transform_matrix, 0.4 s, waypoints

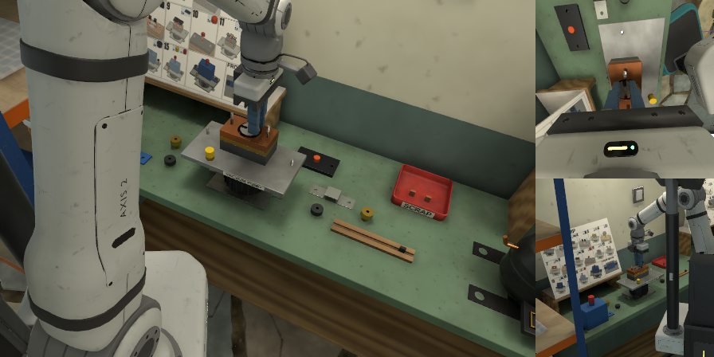R 265 407 170, 0 0 -100, -49 -87 0, 17. Base. Camera 206 -188 648, 11 68 -72, 99 -8 8
matrix: 0.873 -0.488 0.001 0.265 -0.488 -0.873 0.000 0.407 0.001 0.000 -1.000 0.170; gripper: 0.017
base: 0.000 0.000 0.000

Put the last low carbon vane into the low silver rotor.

matrix: 0.873 -0.488 0.002 0.294 -0.488 -0.873 0.001 0.387 0.001 -0.002 -1.000 0.218; gripper: 0.021
